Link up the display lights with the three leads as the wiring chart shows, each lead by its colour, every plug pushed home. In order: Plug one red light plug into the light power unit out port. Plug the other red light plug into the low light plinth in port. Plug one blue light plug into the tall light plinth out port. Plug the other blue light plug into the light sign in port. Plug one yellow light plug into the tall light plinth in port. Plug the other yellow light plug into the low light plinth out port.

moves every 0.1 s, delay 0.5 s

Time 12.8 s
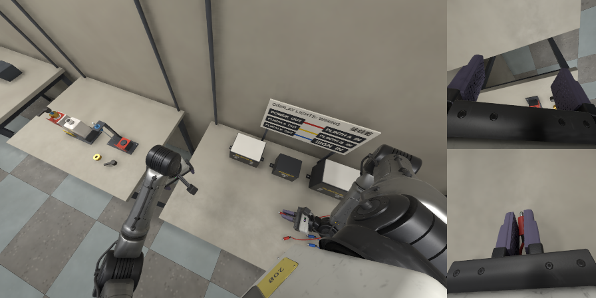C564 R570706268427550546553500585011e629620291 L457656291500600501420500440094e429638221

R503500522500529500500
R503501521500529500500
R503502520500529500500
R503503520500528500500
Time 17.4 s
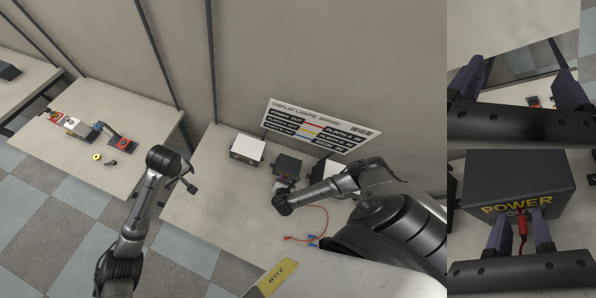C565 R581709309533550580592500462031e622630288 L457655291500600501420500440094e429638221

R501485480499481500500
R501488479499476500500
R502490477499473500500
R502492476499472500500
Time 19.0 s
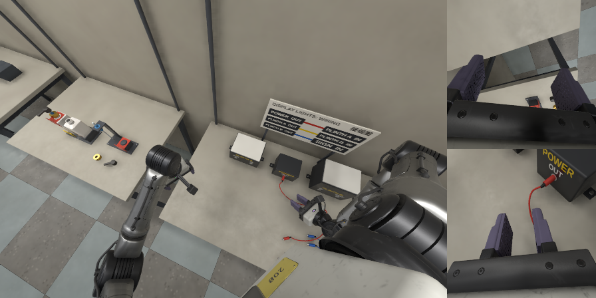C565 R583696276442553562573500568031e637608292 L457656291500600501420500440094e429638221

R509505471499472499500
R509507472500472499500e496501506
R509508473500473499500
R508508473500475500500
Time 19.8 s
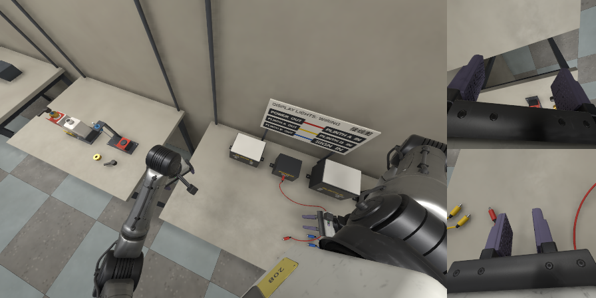C565 R589700253417556501502500600031e636605295 L457656291500600501420500440094e429638221

R500500498499499500500
hold
hold
hold
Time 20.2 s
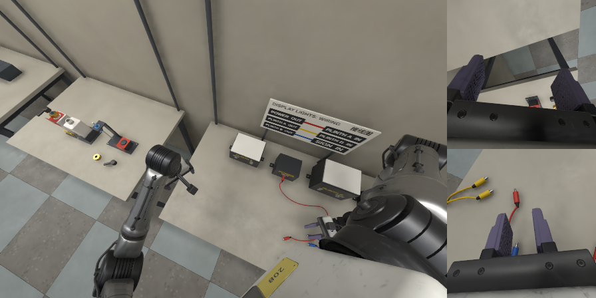C565 R592703243420557480475500597031e635606295 L457655291500600501420500440094e429638221

R490501497
R479503494
R472506492
R474509493
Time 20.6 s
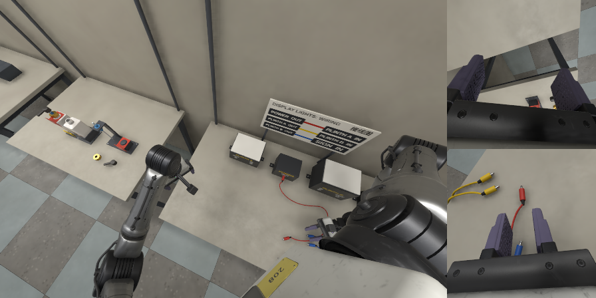C565 R592703243420556479474500597031e635607295 L457655291500600501420500440094e429638221

R475512494
R477516494501501500500
R481521495
R486523496
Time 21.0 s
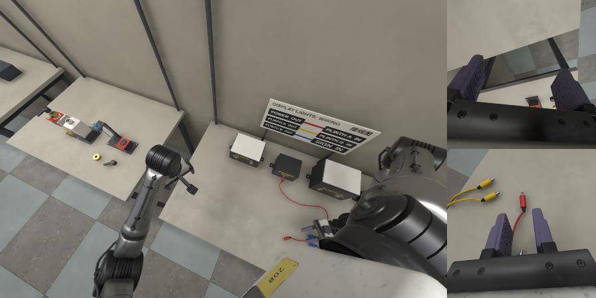C564 R585704241420556479474500597031e634609294 L457655291500600501420500440094e429638221

R492520499
R496514500
R499508500
hold
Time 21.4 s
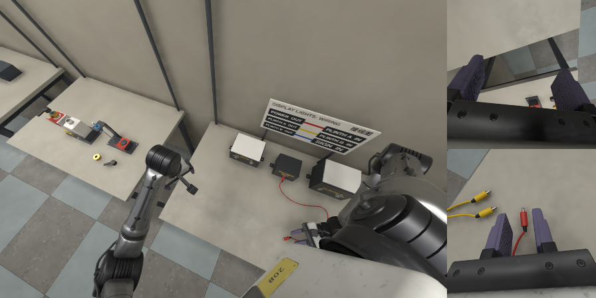C564 R576710238420556480475500597031e631617291 L457655291500600501420500440094e429638221

R500501500
hold
hold
R501500500500500500469
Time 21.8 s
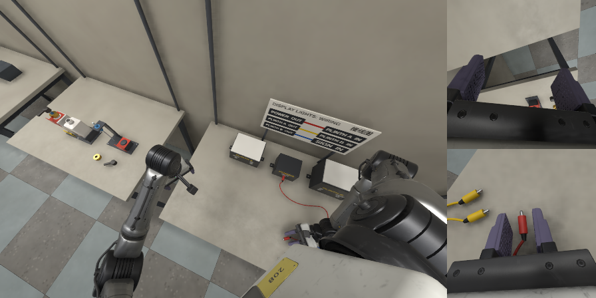C565 R574717238420556480475500597031e628623289 L457655291500600501420500440094e429638221

hold
hold
hold
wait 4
R499497501500501500500
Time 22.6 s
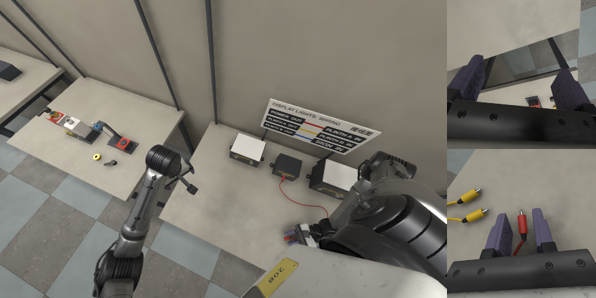C564 R574717238420556480475500597023e628623289 L457655291500600501420500440094e429638221

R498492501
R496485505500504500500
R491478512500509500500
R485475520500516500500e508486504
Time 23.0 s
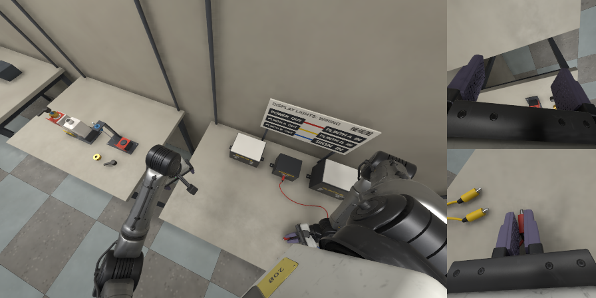C565 R574717238420556480475500597011e628623289 L457655291500600501420500440094e429638221

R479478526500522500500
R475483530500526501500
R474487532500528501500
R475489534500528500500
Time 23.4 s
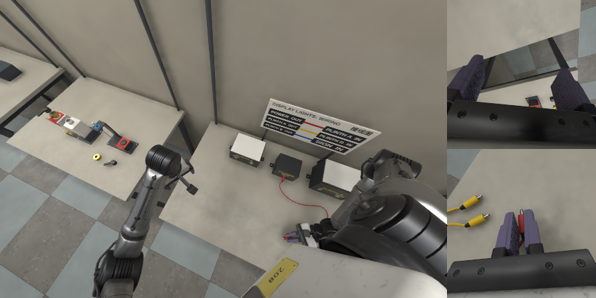C565 R571710241419557487484500599012e630619290 L457655291500600501420500440094e429638221

R475491536500528500500
R476494536500529500500
R476496535501529501500
R477497535501529500500
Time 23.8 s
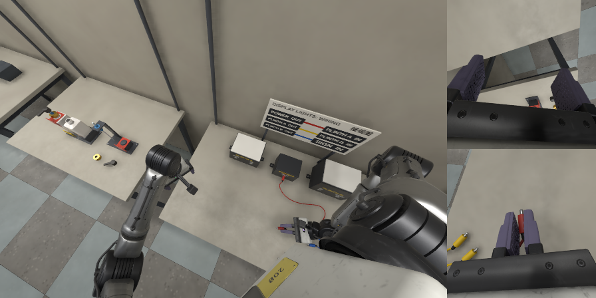C564 R563704252418556513516500599011e632617290 L457655291500600501420500440094e429638221

R478498536500529500500e485521495
R478499536500528500500
R478501536500528500500
R480502536500529500500
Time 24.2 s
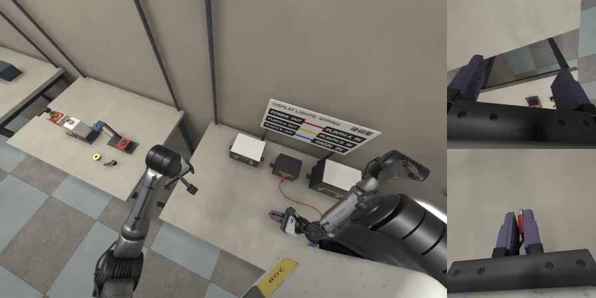C564 R552701269433556548558500581011e630621287 L457655291500600501420500440094e429638221

R482503536500529500500
R482503536500528500500
R483504536500528500500
R485506536500528500500
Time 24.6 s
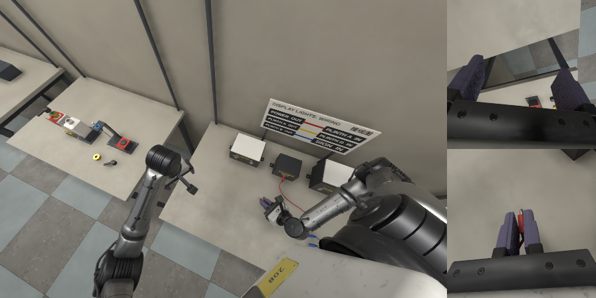C564 R544701282454556568583500556011e624630285 L457655291500600501420500440094e429638221

R487507536500529500500
R490508537500528500500e465519498
R494511537500526500500e467515501
R499511533500522500500
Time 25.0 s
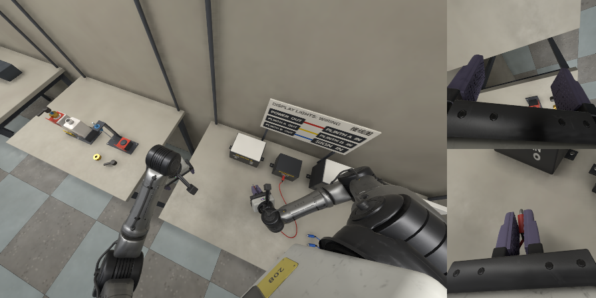C564 R537702298489557582599500513011e613640281 L457655291500600501420500440094e429638221

R503510523500517500500
R504507512500511500500
R503504505
R501502502500501500500
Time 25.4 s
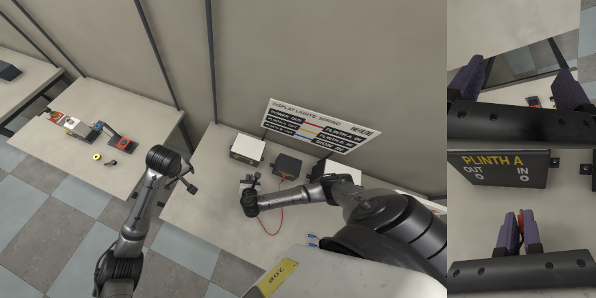C565 R533706311517556581598500479011e599648280 L457655291500600501420500440094e429638221

hold
hold
hold
R503501507
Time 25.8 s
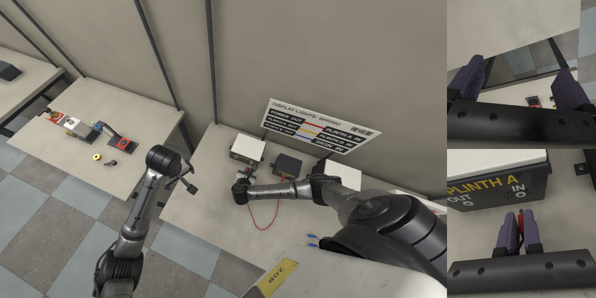C564 R534709318531557576592500462011e594651280 L457655291500600501420500440094e429638221

R507502514
R508501515
R505500511
R504500508
R504500509500501500500
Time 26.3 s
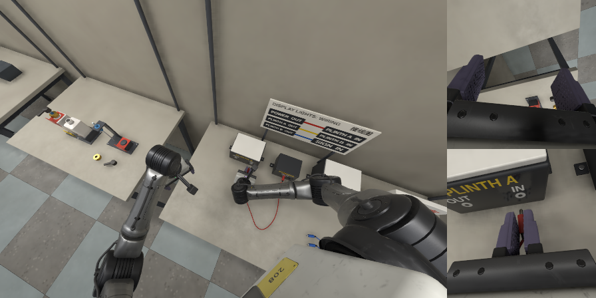C565 R535709319531556576593500462010e594650280 L457655291500600501420500440094e429638221

R505500511
R506500513
R506500514
R506499514
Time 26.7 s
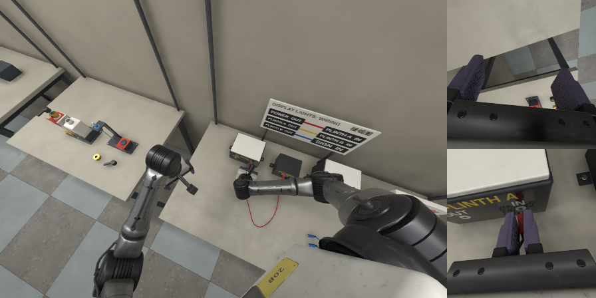C564 R537710324531557576593500462010e596649282 L457655291500600501420500440094e429638221

R506499512
R505499511
R504499507
R502499503
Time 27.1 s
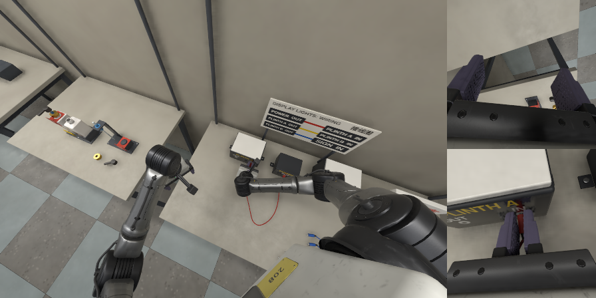C565 R538710326531558575592500462010e596648284 L457655291500600501420500440094e429638221

R500499500
R499500497
hold
hold
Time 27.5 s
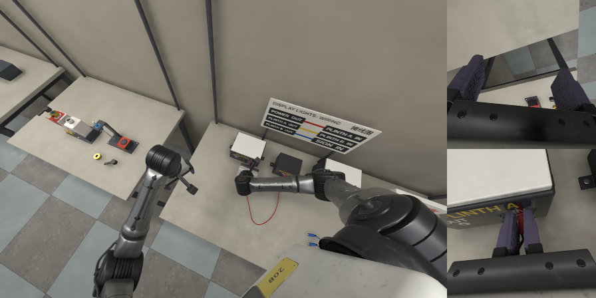C565 R538710326531558575592500462010e596648284 L457655291500600501420500440094e429638221

hold
R500500498500500500521
R500500499
R500500500
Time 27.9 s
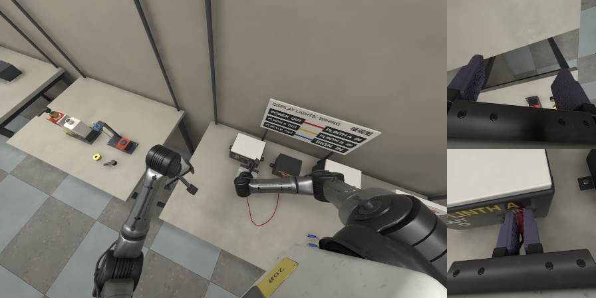C564 R538710326532556576592500461010e596649283 L457655291500600501420500440094e429638221

R501499501
R500498500
R500496499
R500490495500499500500
R503484491500497500500
R510479482500492500500
R518477474500487500500
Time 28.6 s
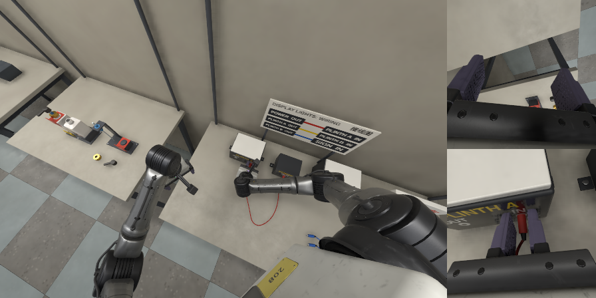C565 R538710326532556576592500461029e596648283 L457655291500600501420500440094e429638221

R528478466501482499500
R535481461501477499500
R540486459501475500500
R542490458501474500500
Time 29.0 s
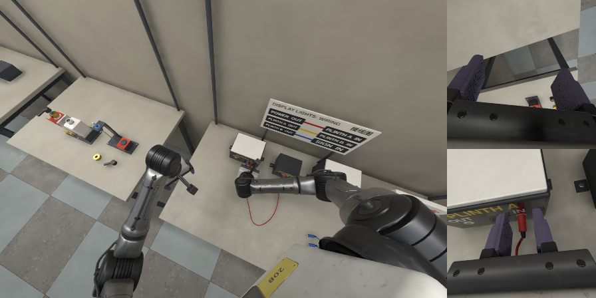C565 R539705323529556577593501464031e601646283 L457655291500600501420500440094e429638221

R542494458502474500500
R543496458502474500500
R544498458501475500500e526461505
R545499457501475500500
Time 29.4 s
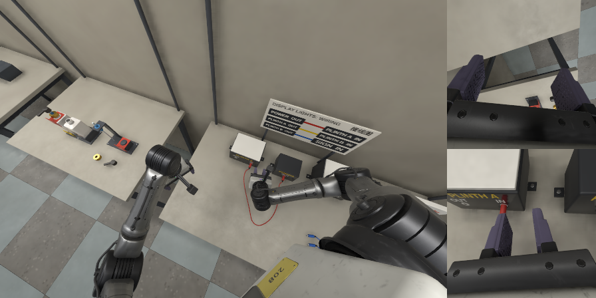C564 R553696307503555583600500496031e621633283 L457655291500600501420500440094e429638221

R545501458501475500500
R546503457501474501500
R546505457501474501500
R545507456501474501500
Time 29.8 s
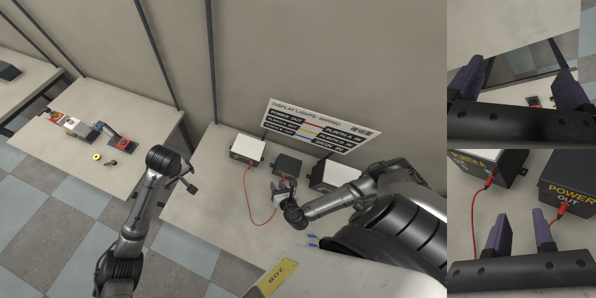C564 R570693290473554580595500532031e636616284 L457655291500600501420500440094e429638221

R544508455500475500500
R545509455500475500500
R545510457501475501500
R544512458501475501500
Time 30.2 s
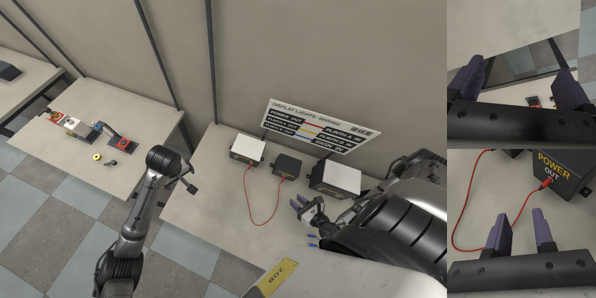C565 R586694275449552568580500560031e642606284 L457656291500600501420500440094e429638221

R538511462500475501500e498513489
R531510467500476501500
R521508478500481501500
R513507485500486500500
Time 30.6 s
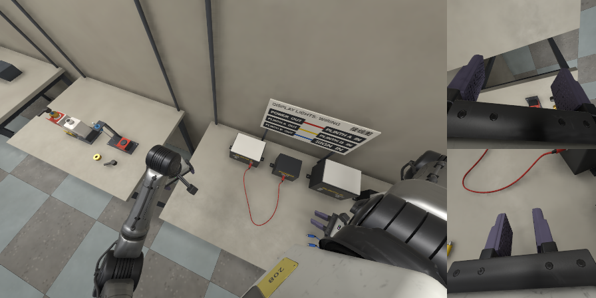C565 R607698254425551542549500587031e644606279 L457656291500600501420500440094e429638221

R506504492500492500500
R502502497500496500500
hold
hold
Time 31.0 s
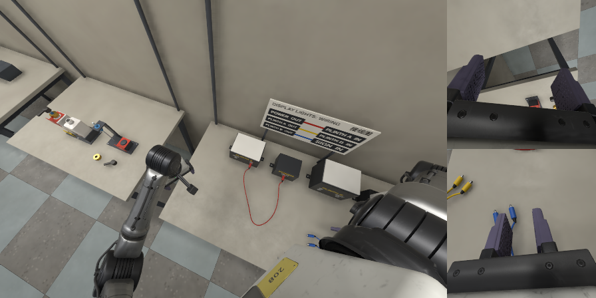C565 R621702241415550516518500598031e643611275 L457656291500600501420500440094e429638221

hold
R489501502
R478503503
R472506504
